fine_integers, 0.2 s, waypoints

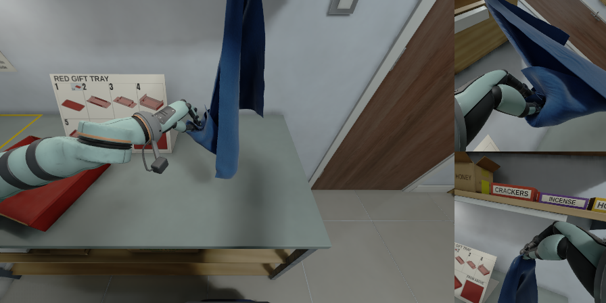R 527 -28 1338, 27 66 -70, 94 -4 33, 0, tips 10 40 104, 18 40 105, 2 41 107. L 528 79 1043, 52 -37 -77, -62 45 -64, 0, tips 13 -30 105, 19 -41 105, 4 -42 106. Base. Head 0 36. Camera 178 1 1314, 68 0 -73, 0 -100 0
52711,-2848,133756,-18050,-19681,-10614,0,1031,3977,10437,1785,4012,10486,166,4074,10701,52773,7939,104289,-12213,23989,-8682,0,1274,-3015,10533,1870,-4077,10510,420,-4215,10620,0,0,0,14,6293

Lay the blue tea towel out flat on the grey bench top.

52690,-2881,133796,-18061,-19674,-10605,0,1498,6149,9505,1510,2571,9770,437,3111,10139,52780,7944,104257,-12210,23993,-8668,8,1374,-4215,10033,1770,-3777,10310,320,-4315,10420,-1,-22,-1,32,6312
